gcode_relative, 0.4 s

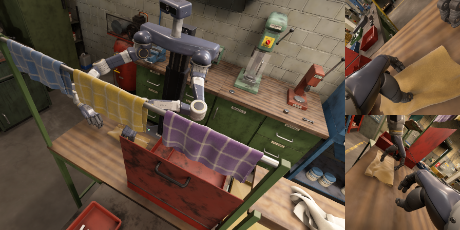R 585 -171 49, 9 37 -93, 22 90 38, 21, tips 15 29 125, 24 64 125, 6 64 125, -10 40 66, -21 39 60. L 560 21 18, 0 0 -100, -100 3 0, 66, tips 15 -3 124, 23 -84 125, 6 -84 125, -10 -40 66, -21 -39 60. Base. Camera 1132 448 873, -71 -24 -66, -44 89 15

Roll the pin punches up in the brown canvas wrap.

T1 G91 G1 X-0.3 Y0.0 Z0.2 A0.0 B0.0 C0.0 S20.3
T2 G91 G1 X0.2 Y0.2 Z4.5 A0.0 B0.0 C0.0 S22.1
T2 M100 (thumb) 1.2 -20.9 -2.3
T2 M100 (index) -0.8 11.6 -0.9
T2 M100 (middle) -0.5 11.5 -1.7
T2 M100 (ring) 0.1 0.0 -4.6
T2 M100 (little) 1.3 0.0 -3.0
